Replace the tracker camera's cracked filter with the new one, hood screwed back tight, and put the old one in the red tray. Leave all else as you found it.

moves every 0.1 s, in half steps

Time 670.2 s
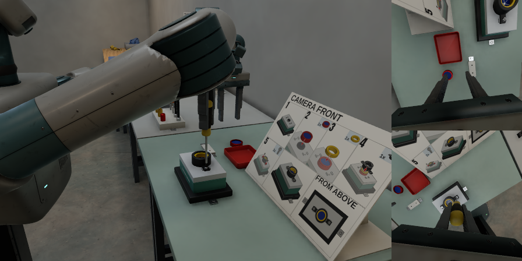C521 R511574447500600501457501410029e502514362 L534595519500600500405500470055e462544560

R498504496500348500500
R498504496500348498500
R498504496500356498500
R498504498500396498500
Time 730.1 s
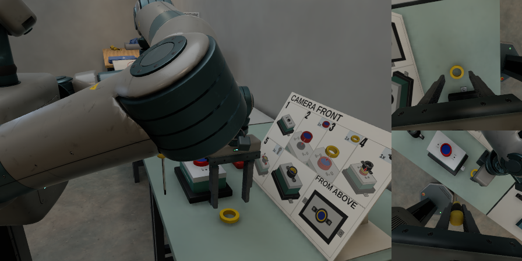C521 R484570407500600500571500429029e500518325 L525615416500600500404500470075e504545498

L496558500500498498500
L498550500
L498536500
L498518500500500500500
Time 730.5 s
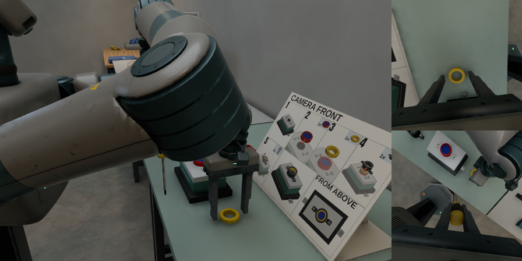C521 R484570407500600500571500429029e500518325 L525624416500600500405500470075e504551498

hold
hold
hold
L498498500500500500460
L498498500500500500460
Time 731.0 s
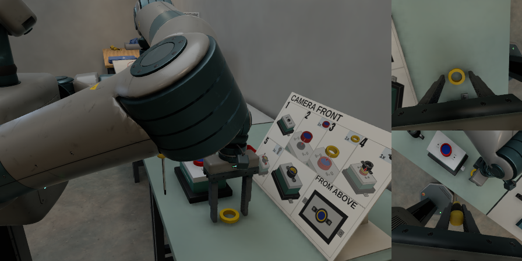C521 R484570407500600500571500429029e500518325 L525625416500600500405500470075e504551498

L498498500500500500460
L498498500500500500460
L498496500500500500490
L498486502500500500490
L495474506500500500490
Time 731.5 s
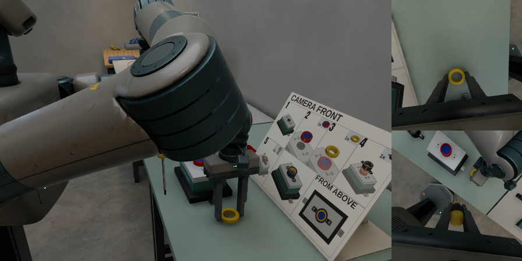C521 R484570407500600500571500429029e500518325 L525625415500600500405500470051e504551498

L489446515
L481422528e487452529
L471402552
L465394573
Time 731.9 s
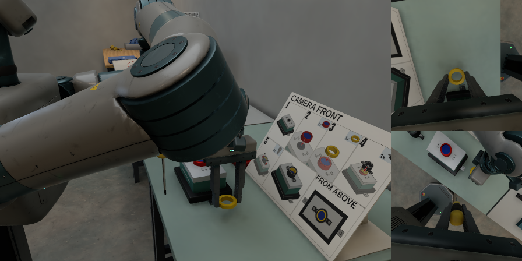C521 R484570407500600501571500429029e500518325 L522614419500600500405500470051e503544502

L459402595
L458418613
L451442624e443474615
L446464632e435486621
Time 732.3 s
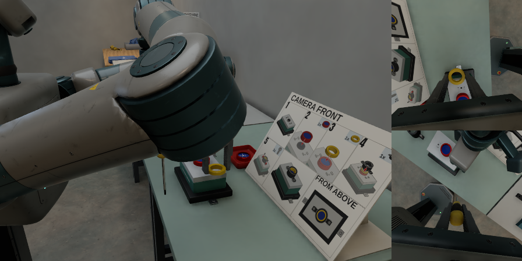C521 R484570407500600501571500429029e499518325 L516600436501600500405501470051e495537519

L447486624
L450502610
L463512579
L476516548
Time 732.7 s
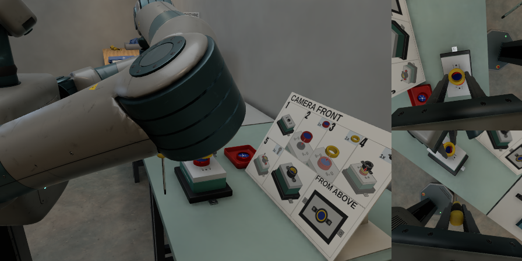C521 R484570407500600500571500429029e499518325 L509598454501600500405500470051e485538536

L488512521502502500500
hold
hold
L496500500500500500500
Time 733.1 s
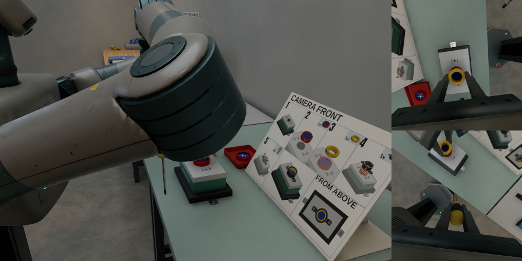C521 R484570407500600500571500429029e499518325 L507601458500600500404500470051e483539539

hold
L498498500
L498500500
L500504500
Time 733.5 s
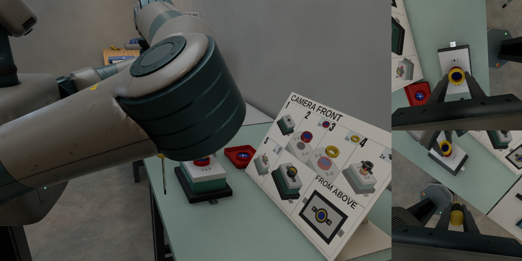C521 R484570407500600500571500429029e499518325 L507601458500600500404500470051e483539539

L498510500
L498514500
L498516500
L498514500
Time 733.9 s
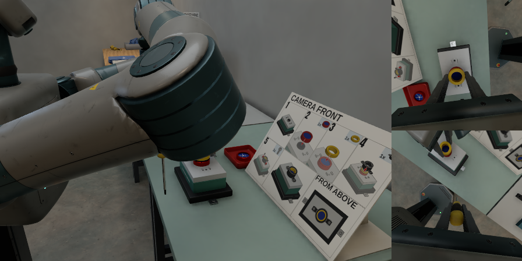C521 R484570407500600500571500429029e499518325 L507603458500600500405500470051e483540539

L498510500
hold
hold
L498502500500500500531
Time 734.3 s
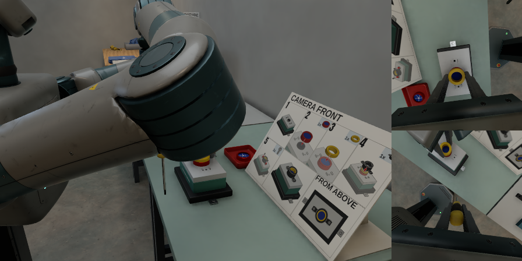C521 R484570407500600500571500429029e499518325 L507604458500600500405500470051e483541539

hold
hold
hold
L498496498
L498488498
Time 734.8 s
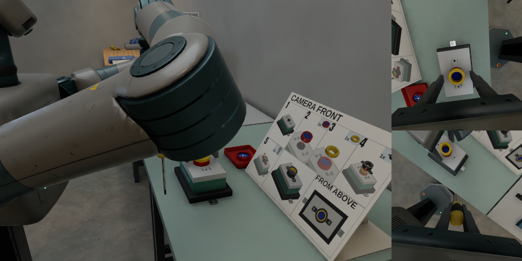C521 R484570407500600500571500429029e499518325 L507604458500600500405500470082e483541540

L498478500
L493462511
L487452529
L476458562e451482552
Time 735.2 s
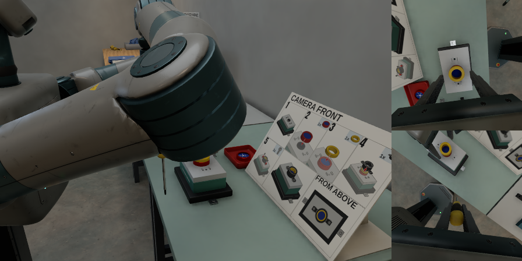C521 R484570407500600500571500429029e499518325 L506600460500600500405500470082e482539541

L465474595
L457498623
L451522636
L449538642
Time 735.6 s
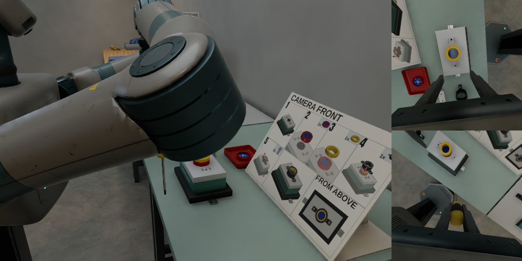C521 R484570407500600500571500429029e499518325 L501598478500600500404500470082e467540556

L449546642
L450550634
L455552622e375544571
L463548595e401534549
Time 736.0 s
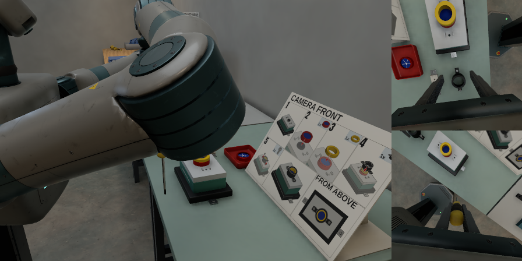C521 R484570407500600500571500429029e500518325 L493606501500600499404500470082e446549571

L474538566e431520530
L487524533
hold
L498500502
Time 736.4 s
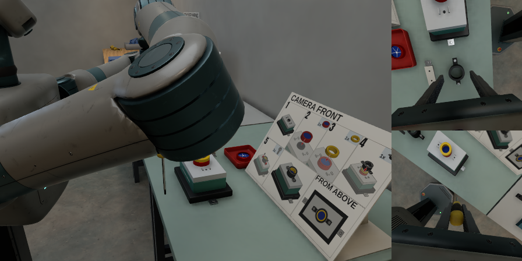C521 R484570407500600500571500429029e499519325 L490612510500600500404500470082e436552575

L498498500500498500500
hold
hold
hold
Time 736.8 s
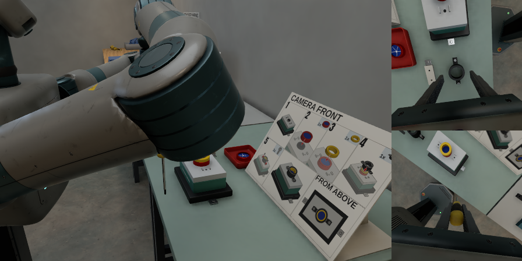C521 R484570407500600500571500429029e499519325 L490612510500600499405500470082e436552575

hold
hold
hold
L498498496
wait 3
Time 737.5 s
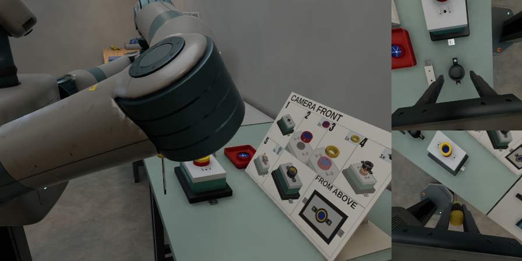C521 R484570407500600500571500429029e499519325 L490612510500600500405500470082e436552575

hold
L498508498
L498520498500502500500
L498540498
L498552498
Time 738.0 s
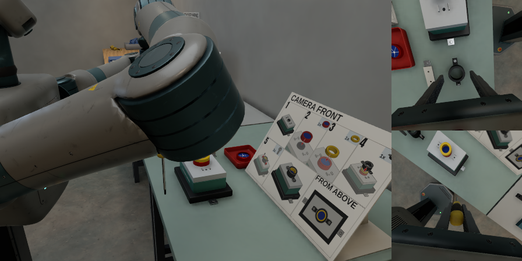C521 R484570407500600500571500429029e499519325 L490615509500600500405500470082e436553575

L498556498
L498550500
L498536498
L498522498
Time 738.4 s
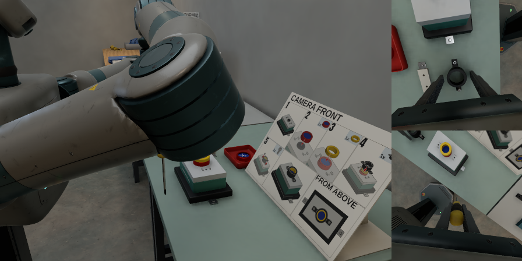C521 R484570407500600500571500429029e499519325 L490624510500600499404499470082e436556575

L498510498502500498500
hold
hold
hold
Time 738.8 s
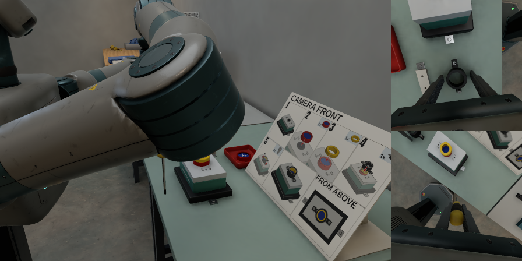C521 R484570407500600500571500429029e499519325 L490625510500600500404500470082e436557575

L498498498500500500460
L498498498500500500460
L498498498500500500460
L498496498500500500490
L498496498500500500490
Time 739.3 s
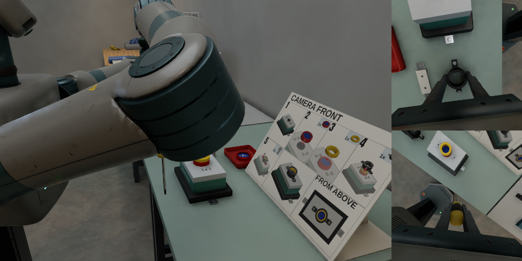C521 R484570407500600500571500429029e499519325 L490625509500600500404500470059e436557575

L498486498500500500490
L498474496
L503446484
L509420469
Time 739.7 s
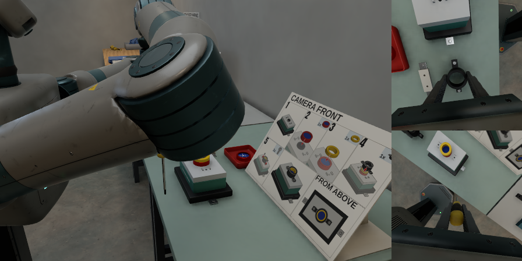C521 R484570407500600500571500429029e499519325 L490620508500600500404500470059e437556575

L517398443
L523390422e586440456
L529394398
L533406383
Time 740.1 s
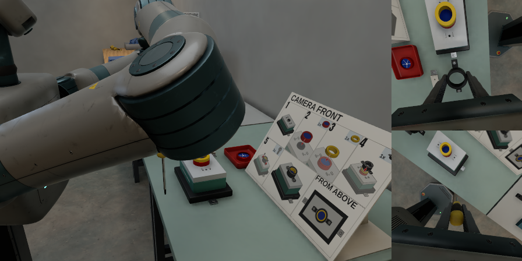C521 R484570407500600500571500429029e499518325 L495603496500600500404500470059e449547569

L538422369
L541440361
L543460357e618454392
L545480360e608466391
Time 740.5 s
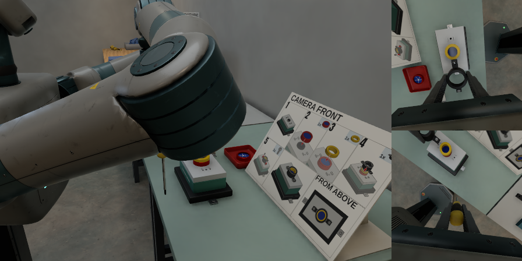C521 R484570407500600500571500429029e500518325 L501594476500600501404500470059e470538553

L539504379e589482404
L531522406
L519530442
L509528473
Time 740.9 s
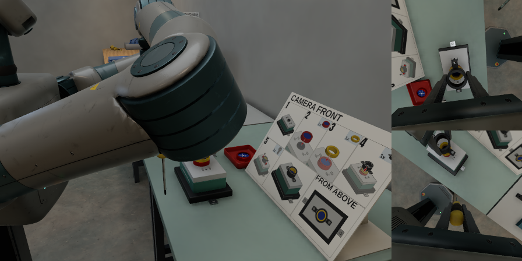C521 R484570407500600500571500429029e500518325 L507597458500600501404500470059e482536539

hold
L498508498
hold
hold
hold
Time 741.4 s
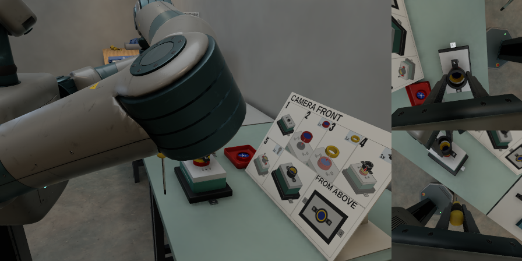C521 R484570407500600500571500429029e500518325 L507599458500600500404500470059e483537538

hold
L498502500
L500508498
L500516498
L500520498
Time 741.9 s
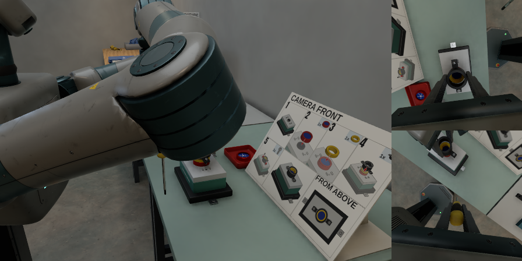C521 R484570407500600500571500429029e500518325 L507600457500600500404500470059e483538538

L498520498
L498516500
hold
hold
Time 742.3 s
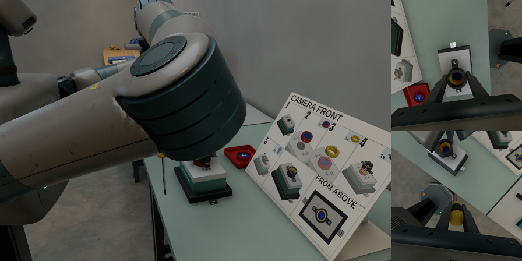C521 R484570407500600500571500429029e500518325 L507603458500600500404500470059e484540539

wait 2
L498498498
hold
L498500498
L498502498
L498506498
L498510498
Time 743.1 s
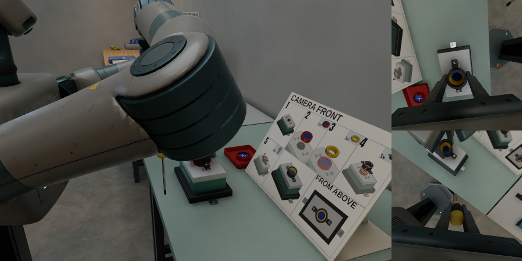C521 R484570407500600500571500429029e500518325 L507604457500600500404500470059e484541538

L498512498
L498512500
L498510500
L498508500
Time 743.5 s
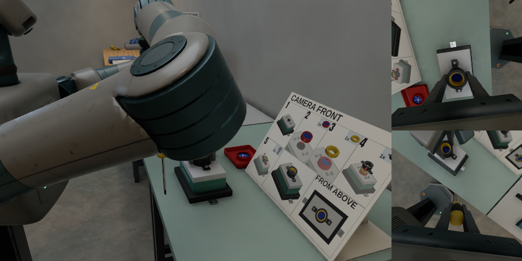C521 R484570407500600500571500429029e500518325 L507606457500600500404500470059e484542539

hold
L496502498
hold
hold
hold
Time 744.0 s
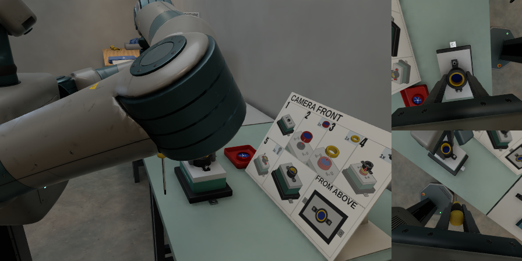C521 R484570407500600500571500429029e500518325 L507607457500600500404500470059e484542539

L498502500500500500516
hold
L498500500
hold
L498492498
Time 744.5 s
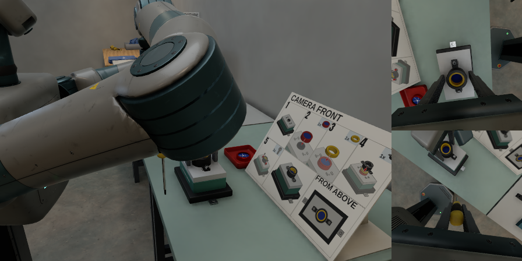C521 R484570407500600500571500429029e500518325 L507607457500600500404500470075e484543539

L498486498
R503496506 L498474500
R510492519500502500500 L498460502
R526484545 L505448514
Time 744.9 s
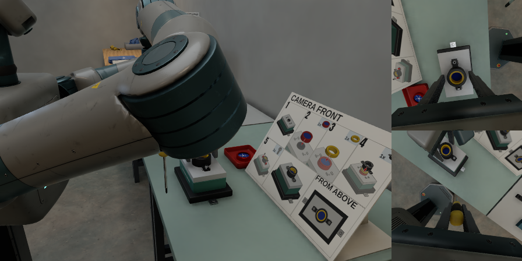C521 R486569409500600500570500429029e500518326 L507603458500600500404500470075e484541539

R543474574500504500500 L515444535
R561466598500506498500 L526448565e464482537
R570462615500508498500e502466607 L538460592e453492550
R573458621500508498500e490450612 L546468613e447502557
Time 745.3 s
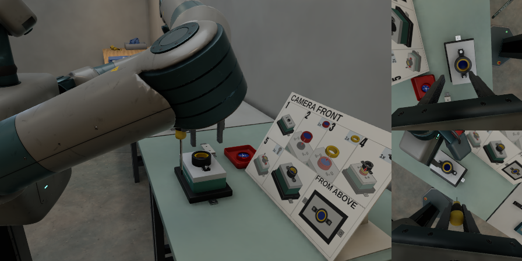C521 R496564424499600500568500427029e502516340 L512595468500600500404500470075e479538544

R575456621500508498500e485452617 L551476623e447512557
R572464613500508496500 L553482627e449516554
R563476598502508496500 L553484627e454514546
R548494573 L553490627e458512538
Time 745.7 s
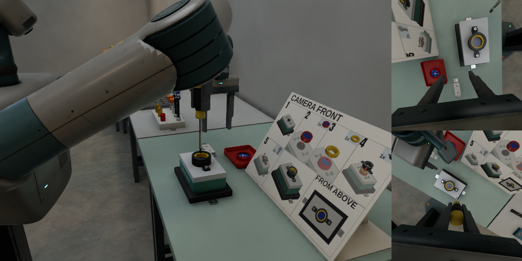C521 R507559443499600499565500424029e500509359 L521592490500600499404499470075e470539554

R528510543 L555494626
R512522519 L553502623
R504526504 L551510619
R500526500 L543516602
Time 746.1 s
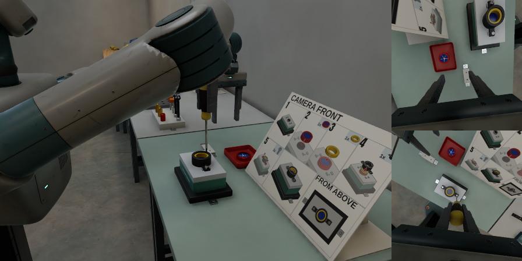C521 R510562447500600500564500423029e500511364 L531593510500600499404499470075e464542559

R498520498 L533516579
R496514498 L522512550
hold
hold
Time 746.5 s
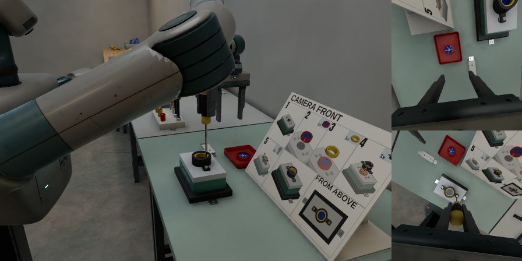C521 R510565447500600500564500423029e501513364 L534595519500600500404500470075e462544561

hold
hold
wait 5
R498506498
R498518498
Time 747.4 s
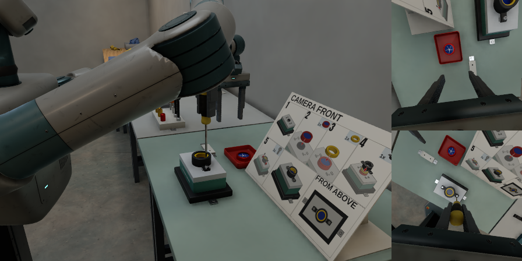C521 R510565447500600500564500423029e501513364 L535595519500600500404500470075e462544561

R500528496
R500532496500502500500
R498526498
R496520498
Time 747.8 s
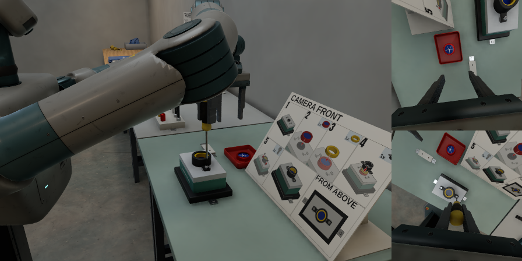C521 R511570447500600500564500423029e503516363 L535595519500600500404500470075e462544561

R496516498
R498516498500508500500
R498512498500548500500
R500506498500594500500e490476503
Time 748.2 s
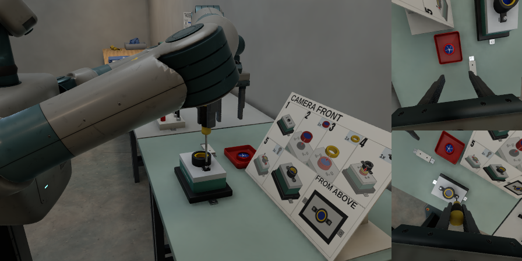C521 R510573447500600500558500419029e503517363 L534595519500600500404500470075e462544561

R500506498500630500500
R500506498500646500500
R500506498500652500500e478456504
R498506498498654500500
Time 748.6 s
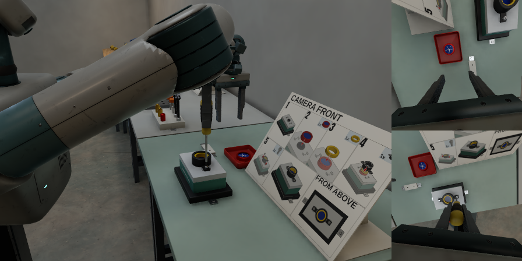C521 R511573447500600500485500401029e500510363 L534595519500600500405500470075e462544561

R498506496498654500500
R498506496498652500500
R498506496498652500500e469452509
R498504496498652500500
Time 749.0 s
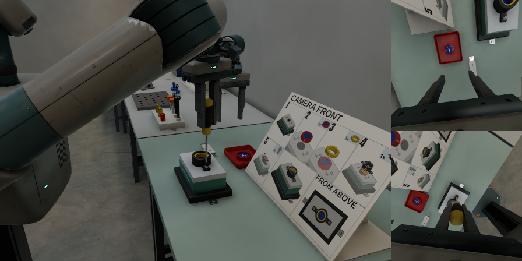C521 R511573447499600500414500448029e495502363 L534595519500600500405500470075e462544561

R496504496498654500500
R496504496498654498500e460448522
R496504496498652500500
R496504498498652500500e453448532
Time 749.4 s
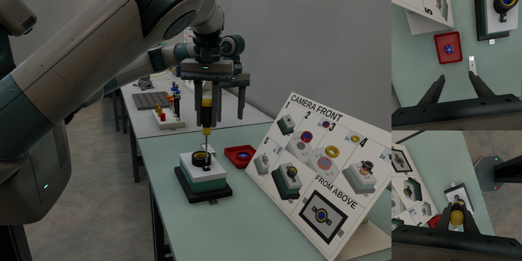C521 R511573447500600501405500533029e489493365 L534595519500600500404500470075e462544561

R496504498498652500500
R496504498498654500500
R496504498498654500500e446452545
R496504496498652502500
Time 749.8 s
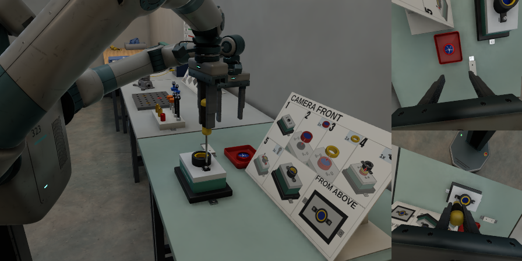C521 R511573447500600501464500593029e480484370 L534595519500600500404500470075e462544561

R496504496498652502500
R496504496498652500500e438462559
R496504498498652500500
R496504498498646500500
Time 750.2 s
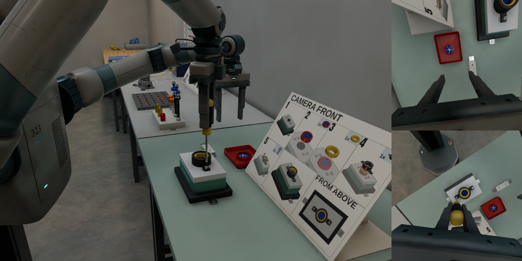C521 R511573447500600501538499592029e470477377 L535595519500600500404500470075e462544561

R498504498498606500500
hold
hold
hold
